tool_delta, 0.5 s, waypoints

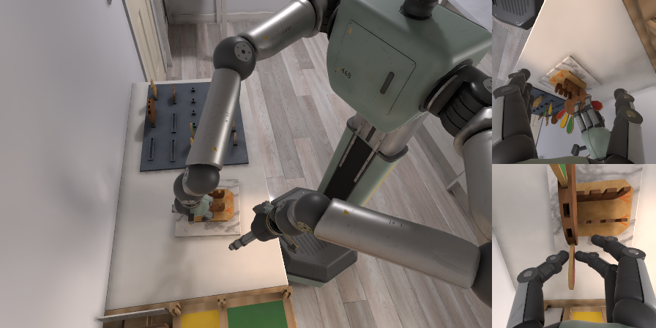R -130 826 410, -10 97 22, 99 8 8, 8, tips 0 -17 143, 23 35 147, 0 9 142, -23 34 147. L 50 771 337, -31 90 30, -69 0 -72, 126, tips 0 76 145, 23 -74 147, 0 -74 147, -23 -74 147. Base. Camera 954, 3 81 58, 100 -4 0

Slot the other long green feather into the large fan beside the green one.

R500500500500500500520t500492501i500500500m500512504r500500500 L500500500500500500500 B500500500
